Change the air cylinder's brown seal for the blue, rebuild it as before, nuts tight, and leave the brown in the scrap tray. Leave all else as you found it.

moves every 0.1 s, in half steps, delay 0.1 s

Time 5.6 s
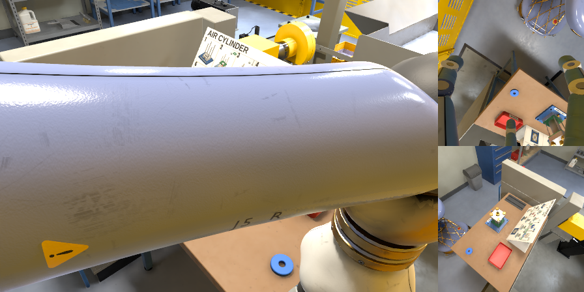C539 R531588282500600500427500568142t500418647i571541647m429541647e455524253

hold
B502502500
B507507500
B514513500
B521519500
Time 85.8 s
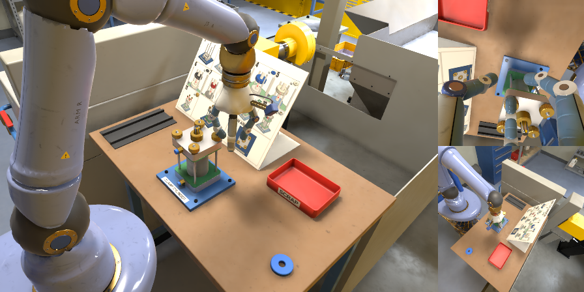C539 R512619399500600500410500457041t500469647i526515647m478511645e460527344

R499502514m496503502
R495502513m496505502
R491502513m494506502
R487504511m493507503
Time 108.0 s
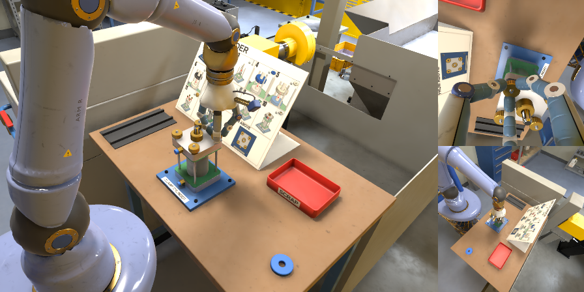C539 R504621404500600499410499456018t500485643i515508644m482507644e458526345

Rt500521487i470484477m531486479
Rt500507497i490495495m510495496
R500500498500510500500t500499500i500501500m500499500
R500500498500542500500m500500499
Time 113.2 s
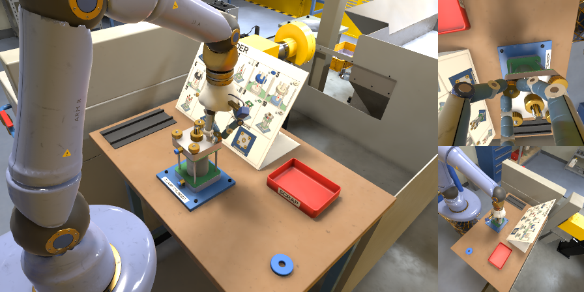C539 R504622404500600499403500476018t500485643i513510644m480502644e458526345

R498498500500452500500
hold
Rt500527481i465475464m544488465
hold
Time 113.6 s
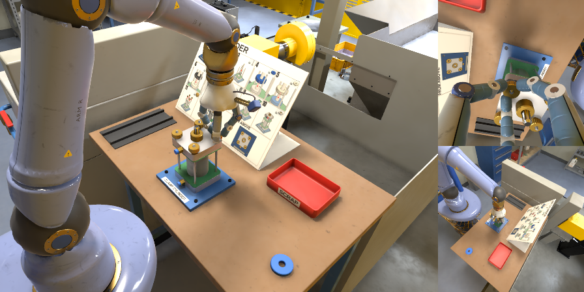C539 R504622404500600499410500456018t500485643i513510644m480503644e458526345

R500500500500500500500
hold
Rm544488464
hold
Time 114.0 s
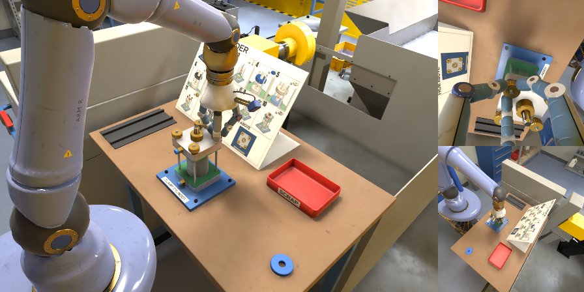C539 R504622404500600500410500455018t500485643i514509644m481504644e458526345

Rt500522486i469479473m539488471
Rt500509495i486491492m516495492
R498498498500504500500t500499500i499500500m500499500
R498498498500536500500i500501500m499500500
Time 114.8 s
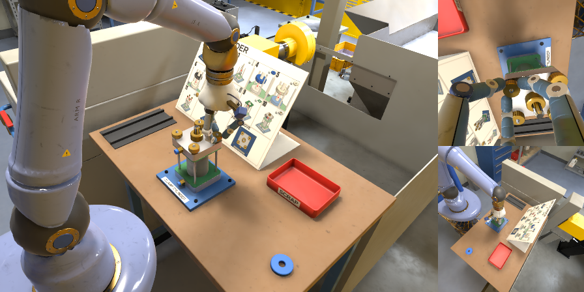C539 R503621404500600500402500518023t500482644i517510645m478505644e457526345

R500500500500586500500i497499499m503499499
R500500500500554500500t500503499
Rt500503499i496499499
Ri495500498
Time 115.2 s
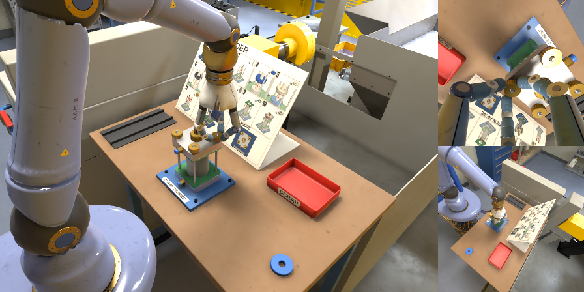C539 R503621403500600500417500556023t500483643i518509645m479504644e456526346

R500500500500500500500t500503498m503499499
Ri494499498
Ri494499498
Rt500498502i495499499m506505500
Rt500508498i484491492m519497493
Rt500518491i473484481m529490483
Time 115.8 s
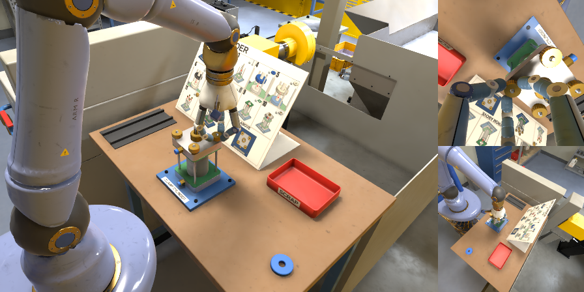C539 R503621403500600500417500556023t500483644i517510645m480506645e456526346

Rt500521488i469483477m532486479
R498498500500496500500t500521487i467483475m532487478
R498498500500466500500t500521486i464483472m532491478
R498504502500430500500i465483471m534494475
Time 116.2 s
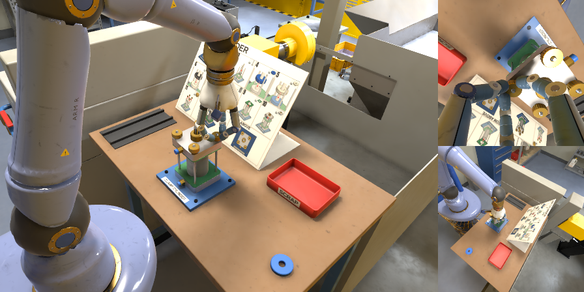C539 R503620403500600500415500552012t500492640i515506643m483495641e456526345

R499504506500410500500t500514491i470483475m524500485
R499504512500404500500t500510494i477485481m520502490
R497504514502406500500t500508496i482486485m517503493
R495504512502412502500t500505497i485488488m514505495
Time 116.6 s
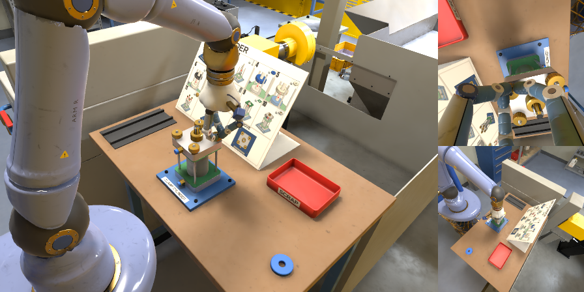C539 R504620402500600499401500489005t500492640i508508642m490493638e457526344

R493506511500442502500t500502499i489491492m510507498
R491506509t500499500i493494495m507509500
Rt500498502i495496497m504511502
Rt500497502i496498498m503511503
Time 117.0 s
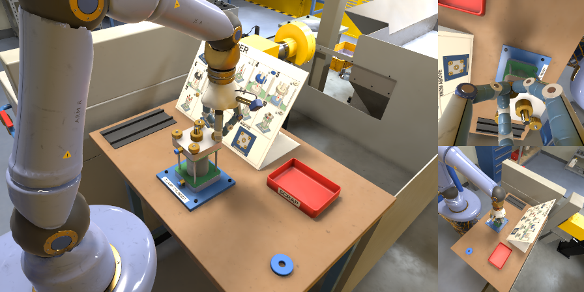C539 R504620403500600499410500457006t500490641i510505642m489493638e458526344

R500500502500500500500t500498501i494498496m504510501
hold
hold
hold
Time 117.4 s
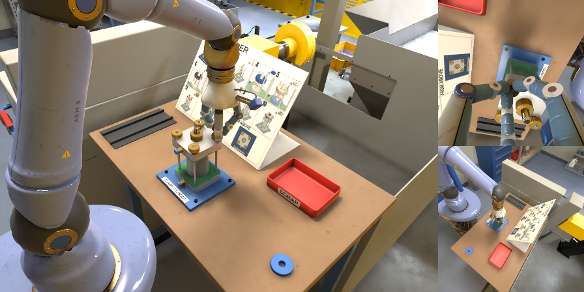C539 R504620403500600500410500457007t500488642i511505643m490499639e458526344

R500500500
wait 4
Ri495497497m501503501
Rt500495503i500501501m496506504
Rt500490504i507505503m490509506
Rt500489504i510506504m488510507
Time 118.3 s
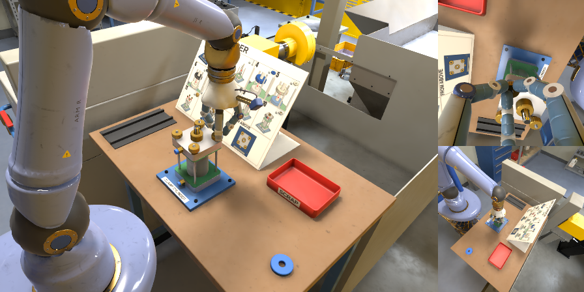C539 R505620403500600500410500457012t500483644i512507643m489500640e458526344

Rm487512507
Rm486513507
R496506502500520500500m486514508
R492512503500556502500m486515507
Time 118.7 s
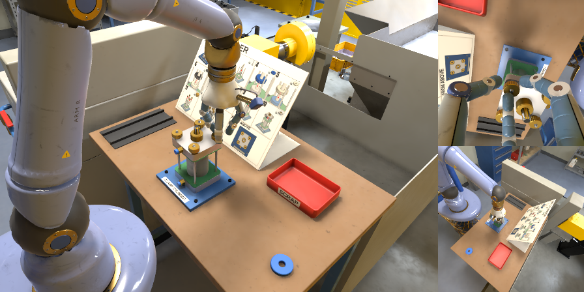C539 R505619403501600500407500462026t500476646i520512646m485505642e458526344

R492514503500582502500m485516508
R496514504500594500500m483517508
R498514504498594500500m480517509
R498514502498592502500m478517509
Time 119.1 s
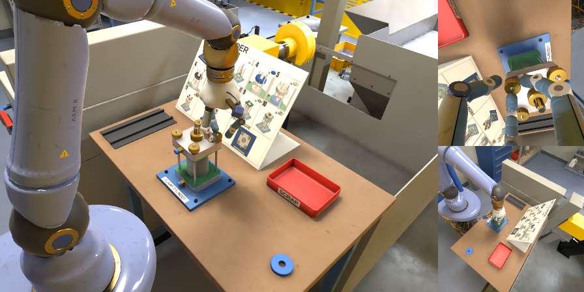C539 R504619403500600501404500527026t500476646i521512646m488510642e457526345

R498514502498570502500m476516510
R500514502498534500500m474516510
Rm472516510
Rm471516509
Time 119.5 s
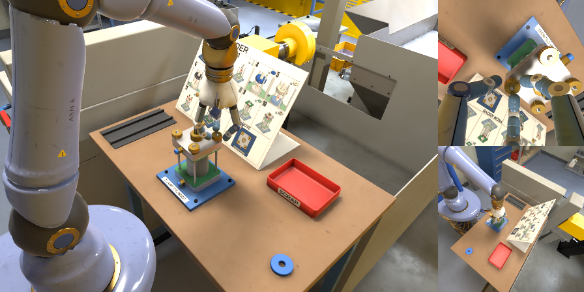C539 R503619403500600501417500556028t500476646i521512646m487513643e456526345

Rm470515509
Rt500505500i496498500m488501505
Rt500509496i488493494m524481490
Rt500501500i498499500m516487495
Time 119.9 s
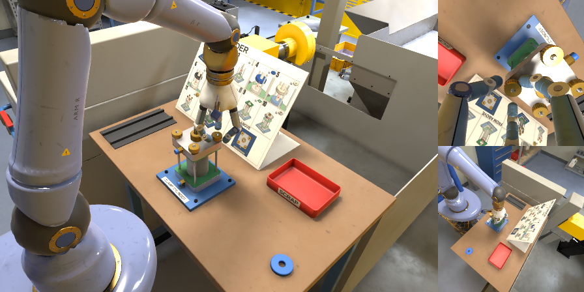C539 R503621404500600500417500556031t500481646i518510646m474516649e457526346

Rt500500501i501501501m509493498
Rt500509497i487492494m512493494
Rt500524487i470482478m529483479
Rt500526484i465480472m533481473
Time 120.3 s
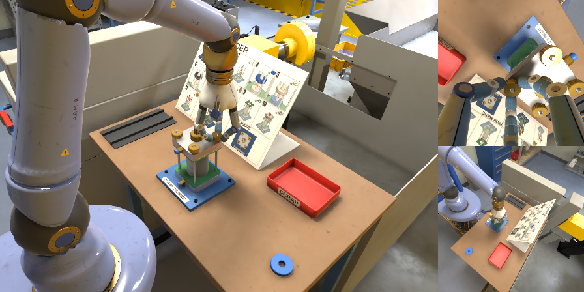C539 R503621404500600500417500556021t500483645i517510646m483510645e457526346

Rt500519489i473484481m526485482
R500498500500480500500t500516491i476486484m522486485
R500498500500442500500t500517490i474485482m524485483
R500498500500416500500t500516491i476486484m523487485
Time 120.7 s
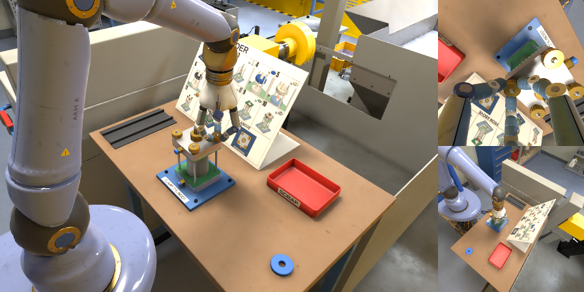C539 R503621404500600500408500538020t500484645i515511645m483509645e457526346

R502498498500406500500t500514493i480486487m521490488
R502498498500406500500t500516492i479483485m524490486
R500498498500410500500t500518490i477481482m527489483
R500498498500432500500t500519489i476480481m529488482
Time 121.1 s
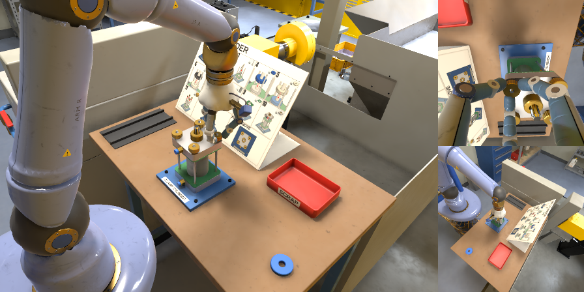C539 R503621404500600500405500469020t500484645i515511645m482508645e458526345

R500498496500468500500i476481482m528489482
Ri477481482
Rm528490483
hold
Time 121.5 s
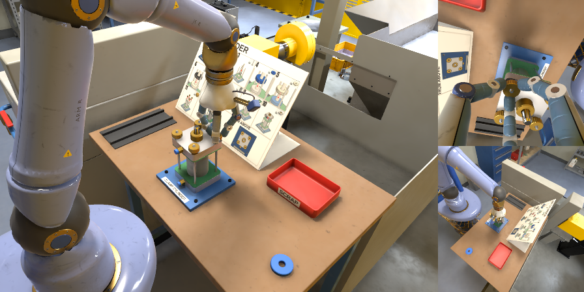C539 R503621404500600500410500456020t500484645i514511645m482508645e458526345

R500500498500500500500
Rt500518490i478480483m528491483
hold
hold
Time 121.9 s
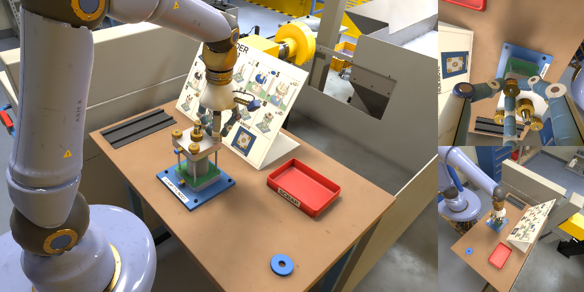C539 R503621404500600500411500455020t500483645i515510645m483509645e458526345

Rt500512494i485488491m517493491
Rt500502499i496501499m502496499
Rt500499500i500504500m498498500
Rt500499500i500504500m497498500
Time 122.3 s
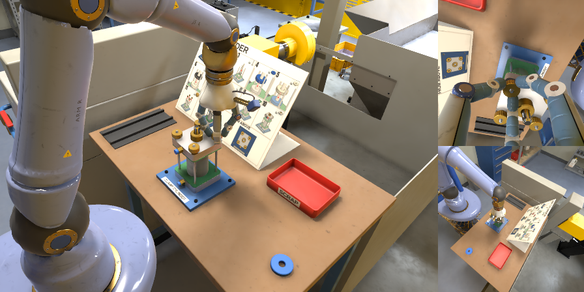C539 R503621404500600500411500455023t500482645i517508645m483512646e458526345

Rt500499500i500504500m498497500
R500500500t500499500
R500498500500516500500m499497499
R500498500500550500500m500498499
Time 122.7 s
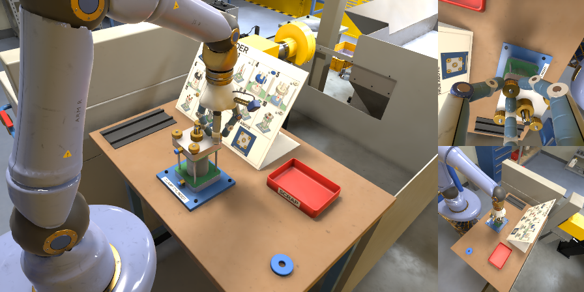C539 R503621404500600500408500460026t500481645i517512645m480510646e458526345

R498498500500580500500
R498498500500592500500
R500500500500594500500m501500500
R502500500500592500500
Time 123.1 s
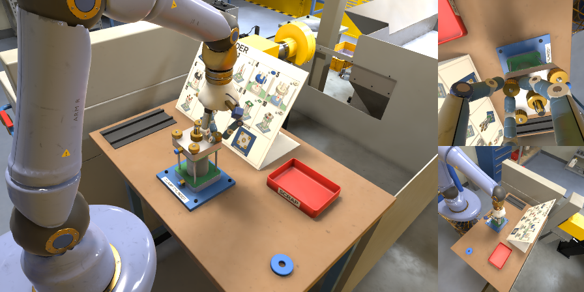C539 R503621404500600500403500524026t500480645i517512646m480510645e457526345

R502500500500576500500
R502500500500540500500m501500500
R500500500
hold
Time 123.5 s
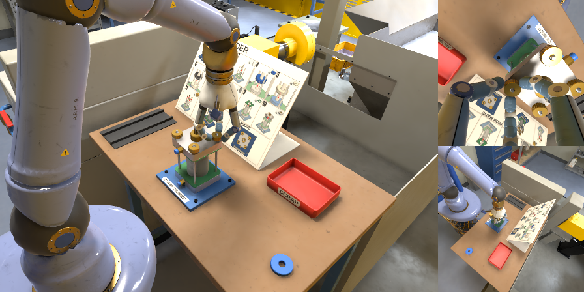C539 R503621404500600500417500556026t500480645i518512646m481510645e457526346

hold
Rt500501501i502499501m502500501
Rt500504499i493494497m507497498
Rt500517492i477485486m523488487
Rt500525484i468480475m532482475
R500498500500486500500t500522487i471483479m529484479
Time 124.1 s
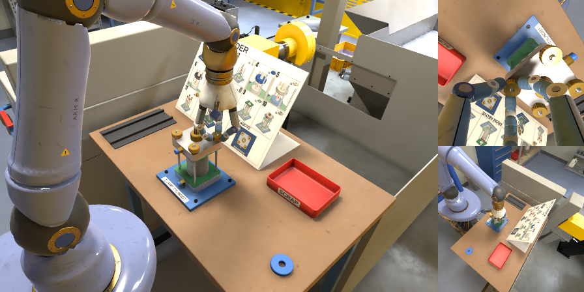C539 R503621404500600500417500556020t500483645i516510645m484509645e457526346

R500498498500450500500t500520488i473483480m527485481
R500498498500420500500t500521487i471481478m529485479
R500498498500408500500t500523485i470478475m532485476
R500498498500406500500t500524485m533486475
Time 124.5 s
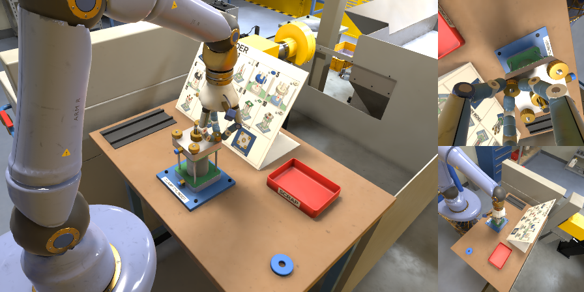C539 R503621404500600500400500507019t500484644i514512645m483506645e457526345

R502498498500408500500i471477475m534486475
R500498498500424500500
R500498498500460500500
hold
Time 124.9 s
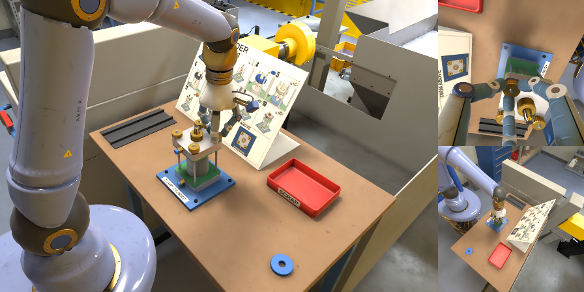C539 R503621404500600500410500456019t500484644i514512645m482506644e458526345

hold
Rt500521488i475479479m531488480
Rt500509496i489490494m514495494
Rt500499500i500500501m500500501
Rt500499500i501501500m499500500
Rt500499499m500501499
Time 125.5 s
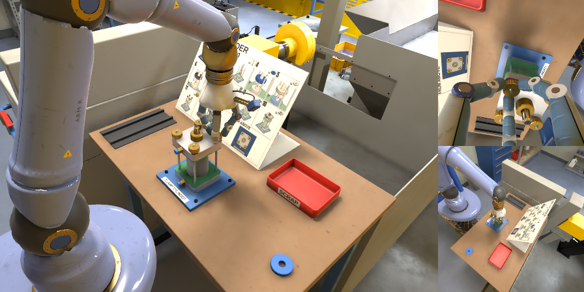C539 R503621404500600500410500456024t500481645i515513646m480507646e458526345

hold
R500500498500502500500
R500500498500532500500t500501500
R500498500500568500500
R500498500500588500500m503499499
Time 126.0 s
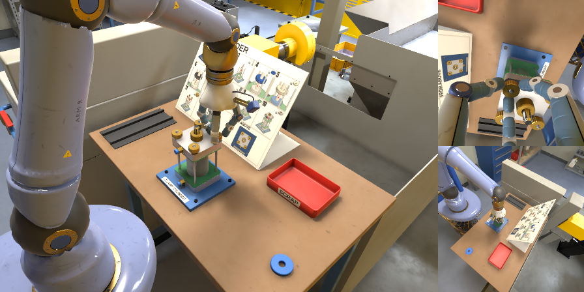C539 R503621404500600500404500472025t500481644i515513645m479509645e458526345

R500500500500594500500
R500500500500594500500m503498499
R500500500500588500500
R500500500500558500500m502497499
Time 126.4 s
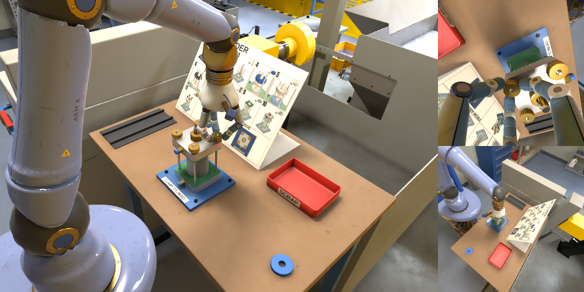C539 R503621404500600500409500540024t500481645i516513645m481509645e457526345

R500498500500522500500
hold
R500500500m502498499
Rt500497502i503498501m500504501
Rt500500501i498496499m504502500
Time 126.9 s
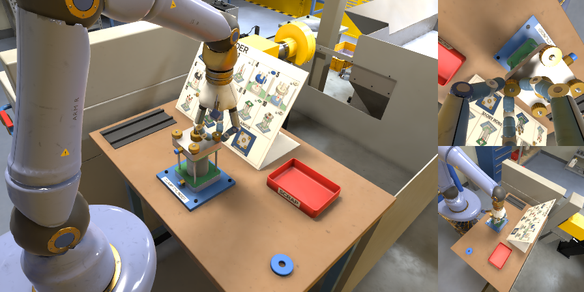C539 R503621404500600500417500556025t500481645i517513645m481507645e457526346

Rt500515492i480485487m522491488
Rt500529481i464478470m536481471
Rt500531478i461477463m540479463
Rt500529480i462478465m539481466
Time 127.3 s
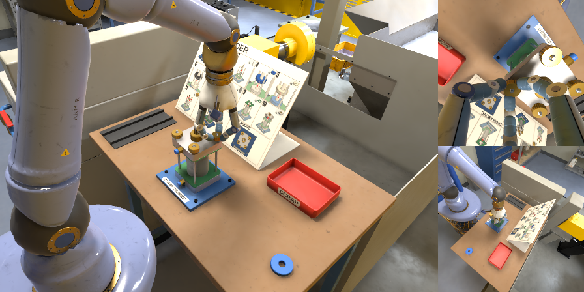C539 R503622404500600500417500556018t500485643i515509644m483507644e457526346

R500496500500498500500m539481465
R500496500500470500500
R500496500500432500500m539482466
R500496500500412500500
R500496500500406500500
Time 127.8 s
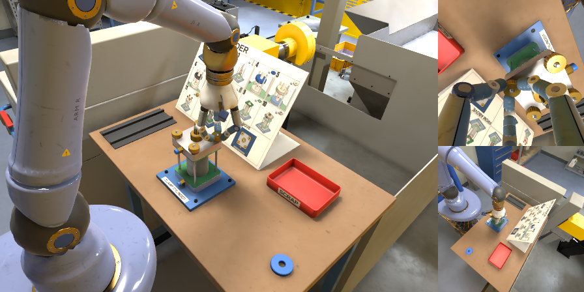C539 R503621404499600500403500525018t500485643i515510644m483506644e458526345

R500496500500406500500
R500496500500412500500
R498496498500442500500
R498496498502478500500
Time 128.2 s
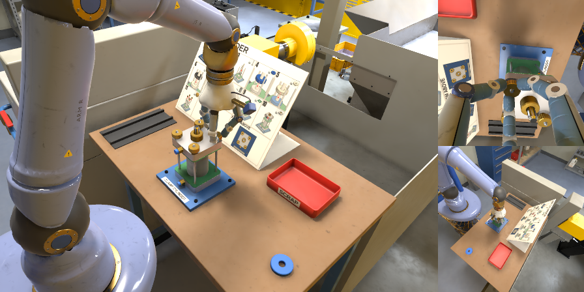C539 R503621404499600499408499460018t500485643i515510644m483506644e459527345

hold
Rt500528481i463478466m540484466
Rt500524484i467481472m536485472
Rt500511494i484491491m517493491
R500496498500504498500t500499500i499500500m500499500
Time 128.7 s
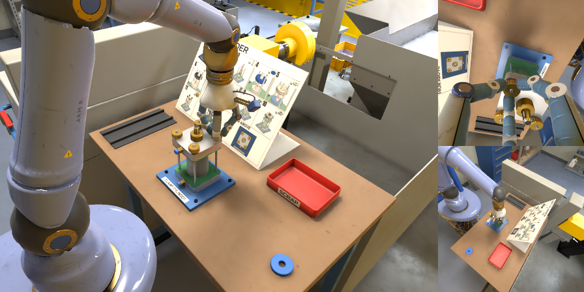C539 R503621404499600500410500455019t500484643i515509644m483506644e458526344

R500496498500532500500t500499500i501500500m499500500
R500498498500568500500
R500500498500590500500
R500500500500594500500m502499499
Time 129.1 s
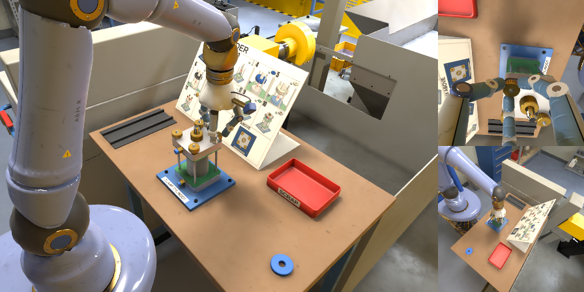C539 R503621404500600500401500488024t500482644i517510645m480508645e457526345

R500498500500592500500i498501499
R500498500500588500500
R500500500500558500500t500502499i496501499m503498499
R502500500500522500500i496500499
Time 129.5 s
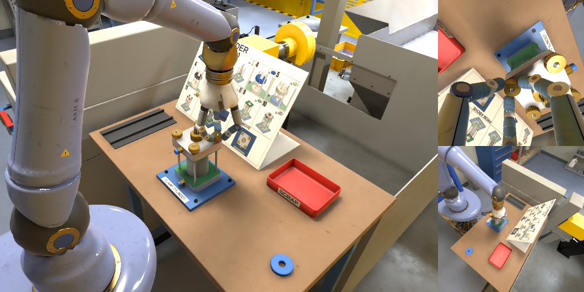C539 R503621404500600500415500552024t500482644i518511645m480508645e456526345

hold
R500500500i495499498m503497498
Rt500498502i497498500m504501500
Rt500512495i480488489m522492489
Rt500526485i466479473m536483474
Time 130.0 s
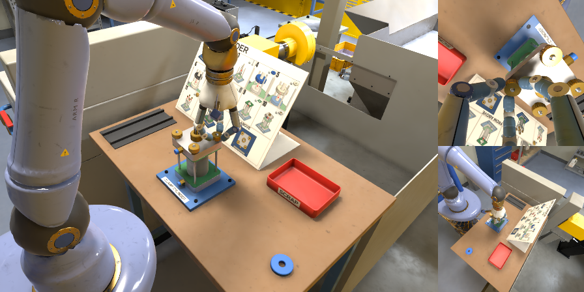C539 R503621404500600500417500556022t500483644i517511645m482507645e457526345

Rt500531477i460476461m541480462
R500500498500498502500t500528480i461477463m539483466
R498504498498470502500t500520486i463477467m536489470
R500506502500432500500t500519487i469476472m536493473
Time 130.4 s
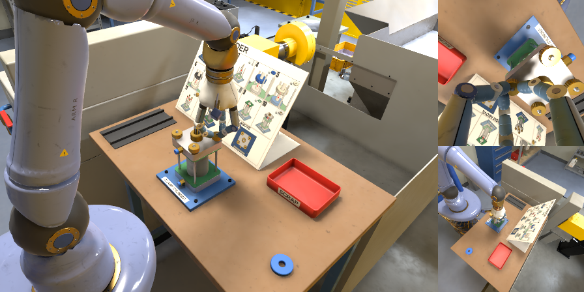C539 R503620403499600500412500548010t500491640i509515642m491491637e457526345

R500504504500410500500t500516490i474475475m525500484
R501504508500404500500t500513492i481476480m522502487
R499504510502406500500t500511494i485478485m519503491
R497504510502412500500t500508495i488480488m516505493
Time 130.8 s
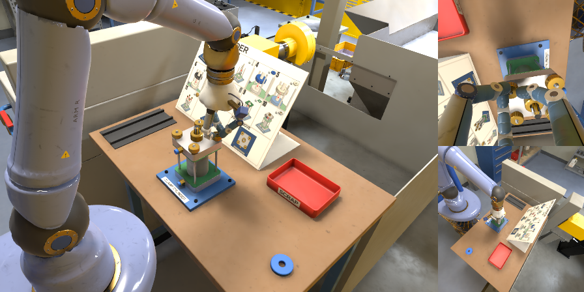C539 R504620403500600500402500481009t500491641i504515641m490491638e458526344

R495504510500440500500t500505497i492483491m513507496
R493506507t500502499i496487495m508509499
Rt500499500i499490497m505511501
Rt500499501i499491498m504511502
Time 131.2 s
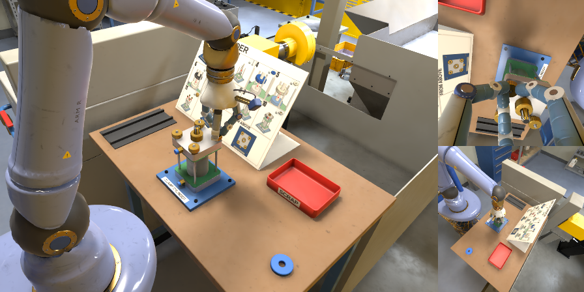C539 R504620403500600500410500457007t500489641i508511642m491496639e458526344

R500500502500500500500t500502500i496491496m506506500
Rt500502500m505506500
Rt500501499i495493496
Rt500501499i493493496m506505499
R500500500t500502499i493492495m507505498
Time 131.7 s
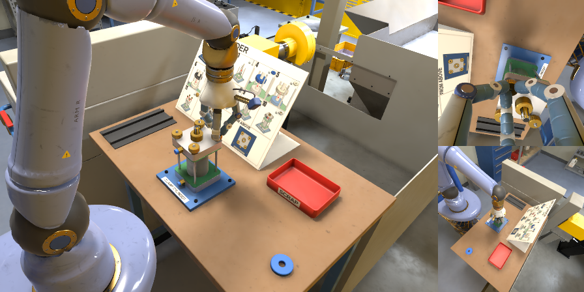C539 R504620403500600499410500457007t500489642i510509643m490497640e458526344

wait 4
Rt500501500i494493496m505504499
Rt500496502i500497499m499507502
Rt500490504i508501503m492511506
Rt500487505i511504504m489513507
Ri510505504m488514507
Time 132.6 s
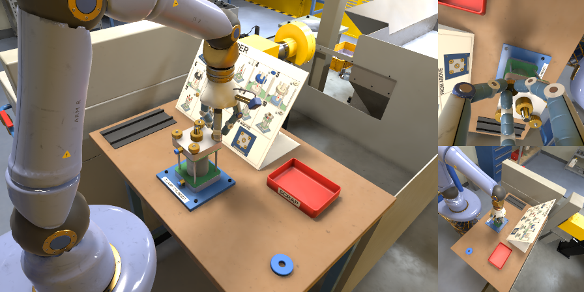C539 R504619403501600500410500457017t500480645i516509645m488500641e458526344

Rm487516507
Rt500499500m486515506
Rm485516507
R496508502500516502500m485517507
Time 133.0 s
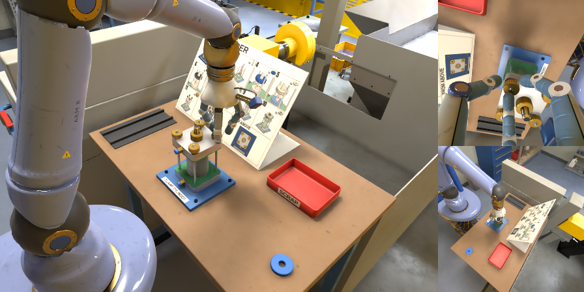C539 R504619403501600500410501457028t500476647i521512647m484505643e458526344

R494514501500552502500m485518507
R492516501500580500500m484518507
R494516501498592500500m482518508
R496516502498594502500m480518508
